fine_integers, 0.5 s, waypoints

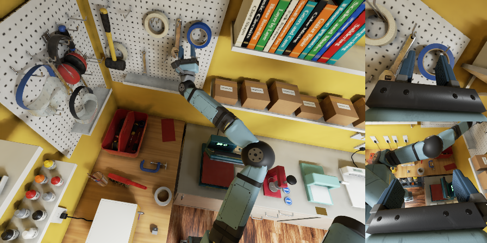R 333 -57 941, 12 87 -48, 98 -2 22, 94. L 836 478 824, 82 18 55, -5 -92 38, 41. Camera 148 460 1305, 54 -3 -84, 14 -98 12
33320,-5670,94135,-15292,-17134,-11358,9400,83634,47782,82375,13152,4726,25569,4106

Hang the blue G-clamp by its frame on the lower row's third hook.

33309,-5673,94144,-15293,-17134,-11360,9400,83223,53518,74363,15099,6414,24106,6905
